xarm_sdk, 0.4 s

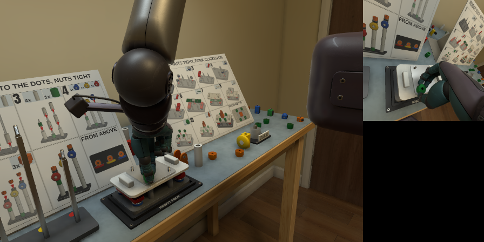R 432 156 76, 1 1 -100, 80 -60 0, 14, tips 11 31 124, 24 59 124, 6 60 124, -10 43 56, -22 42 51. Base. Camera 54 396 329, 71 -63 -31, -68 -73 -6
arm.set_servo_cartesian([432.3, 156.1, 76.4, -179.9, -0.6, 53.0])
arm.set_gripper_position(124)
arm.move_thumb(11.1, 30.5, 123.6)
arm.move_index(23.6, 59.2, 124.0)
arm.move_middle(5.6, 59.8, 123.7)
arm.move_ring(-10.1, 43.1, 55.9)
arm.move_little(-22.0, 41.9, 51.1)
base.move(0.0, 0.0, 0.0)

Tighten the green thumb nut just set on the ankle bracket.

arm.set_servo_cartesian([432.5, 155.2, 75.8, -180.0, 0.0, -7.5])
arm.set_gripper_position(5)
arm.move_thumb(17.6, 55.0, 115.1)
arm.move_index(21.6, 51.7, 121.5)
arm.move_middle(5.6, 51.4, 119.7)
arm.move_ring(-10.2, 42.8, 55.9)
arm.move_little(-21.4, 41.1, 51.6)
base.move(0.1, -0.2, 0.0)
